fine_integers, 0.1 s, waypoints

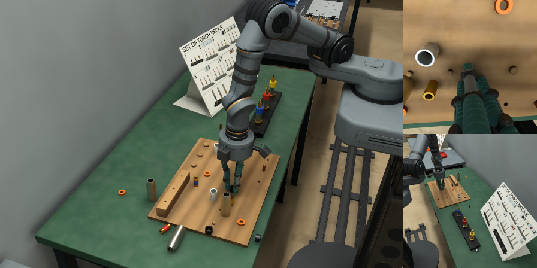R 411 252 30, 1 0 -100, 68 -73 0, 20. Base. Camera 165 1161 892, 29 -76 -58, -93 -36 0
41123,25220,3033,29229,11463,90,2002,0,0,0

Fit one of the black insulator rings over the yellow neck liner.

41131,24369,5233,29236,11470,-54,13,0,0,0
